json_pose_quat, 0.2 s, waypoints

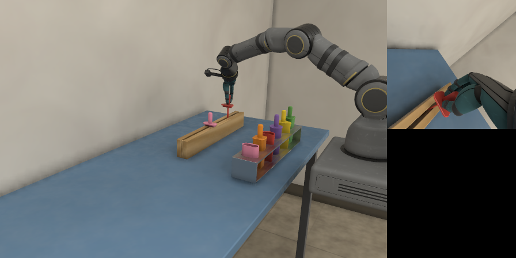R 613 -215 137, 0 0 -100, 25 -97 0, 9, tips 13 29 104, 20 50 105, 5 51 105. Base. Camera 7 1024 452, 50 -81 -30, -85 -53 1
{"arm": {"position": [0.613, -0.215, 0.137], "rotation": [0.002, 0.992, 0.127, 0.000], "gripper": 0.009, "thumb": [0.013, 0.029, 0.104], "index": [0.020, 0.050, 0.105], "middle": [0.005, 0.051, 0.105]}, "base": [0.000, 0.000, 0.000]}

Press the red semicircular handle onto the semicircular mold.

{"arm": {"position": [0.584, -0.191, 0.181], "rotation": [0.002, 0.991, 0.132, 0.000], "gripper": 0.000, "thumb": [0.013, 0.034, 0.102], "index": [0.019, 0.047, 0.104], "middle": [0.005, 0.047, 0.104]}}
